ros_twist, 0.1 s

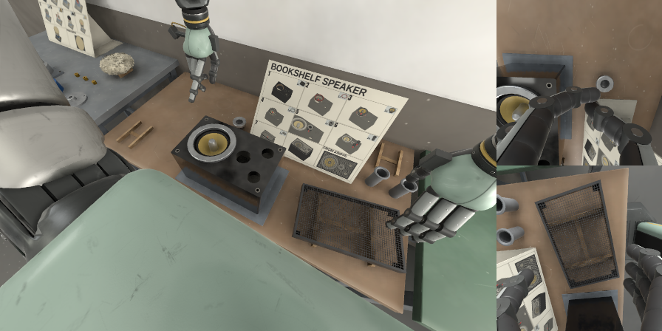R 389 -178 243, 1 0 -100, -100 -2 -1, 111, tips 0 -65 145, 23 64 147, 0 64 147, -23 63 147. L 484 404 255, -1 1 -100, 100 1 0, 28, tips 0 16 146, 23 13 137, 0 -29 147, -23 -103 128. Base. Camera 111 32 588, 45 28 -85, 52 -85 0

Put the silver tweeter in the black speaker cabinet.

right_twist: {linear: {x: 0.000, y: 0.003, z: 0.000}, angular: {x: 0.00, y: 0.00, z: 0.00}}
right_gripper: {position: 0.111}
right_thumb: {thumb_x: 0.000, thumb_y: 0.000, thumb_z: 0.000}
right_index: {index_x: 0.000, index_y: 0.000, index_z: 0.000}
right_middle: {middle_x: 0.000, middle_y: 0.000, middle_z: 0.000}
right_ring: {ring_x: 0.000, ring_y: 0.000, ring_z: 0.000}
left_twist: {linear: {x: 0.000, y: 0.003, z: -0.001}, angular: {x: 0.00, y: 0.00, z: 0.00}}
left_gripper: {position: 0.027}
left_thumb: {thumb_x: 0.000, thumb_y: 0.000, thumb_z: 0.000}
left_index: {index_x: 0.000, index_y: 0.000, index_z: 0.000}
left_middle: {middle_x: 0.000, middle_y: 0.000, middle_z: 0.000}
left_ring: {ring_x: 0.000, ring_y: 0.000, ring_z: 0.000}
cmd_vel: {linear: {x: -0.043, y: -0.099}, angular: {z: -0.03}}
